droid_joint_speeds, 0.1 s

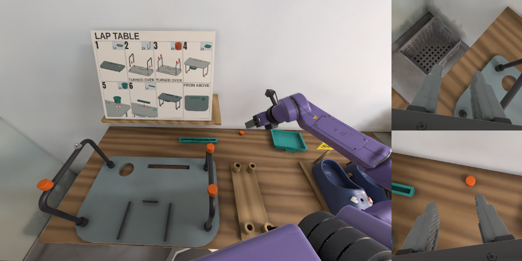R joints 141 98 46 122 53 80 1, 499 -404 173, 55 4 -83, 8 -100 0, 50. L joints 131 99 86 128 43 119 0, 420 432 323, 55 14 -82, 25 -97 0, 40. Torso joints 705. Base. Head -16 47. Camera 126 -22 621, 66 -19 -73, -28 -96 0

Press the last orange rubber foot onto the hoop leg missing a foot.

[-0.31, -0.64, -0.58, -0.38, -0.28, -1.22, 1.51, 0.47, 0.00, 0.00, 0.00, 0.00, 0.00, 0.00, 0.00, 0.57, 0.000, 0.000, 0.000, 0.00, 0.00, 0.00]
